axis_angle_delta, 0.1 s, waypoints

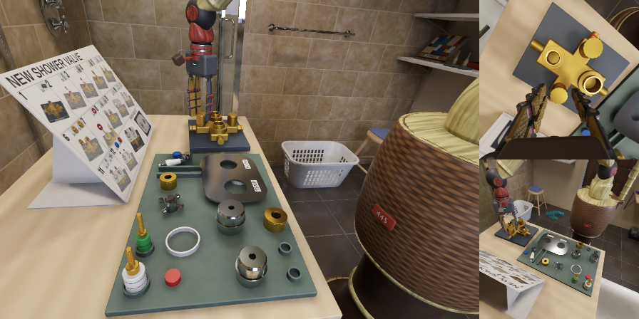R 564 -457 92, 0 0 -100, -58 82 1, 50. Camera 631 310 372, -23 -83 -51, -97 22 8

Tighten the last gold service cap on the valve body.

position: 0.0 0.0 0.0; rotation: 0.01 0.01 1.00 8.8
